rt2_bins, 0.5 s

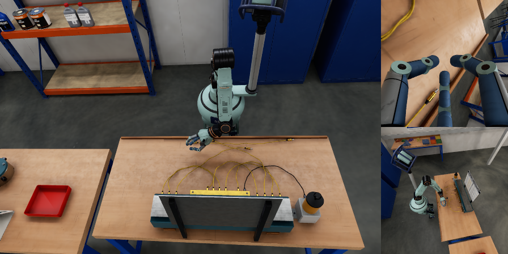R 370 -183 95, 12 -81 -58, -84 -39 38, 21, tips 0 -18 147, 16 9 147, -16 10 147. Base. Camera 1204 -18 1310, -62 -11 -78, -6 99 -10

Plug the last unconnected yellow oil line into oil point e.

0 84 140 107 146 133 63 217 128 128 128 128 128 128 128 128 128 128 128 128
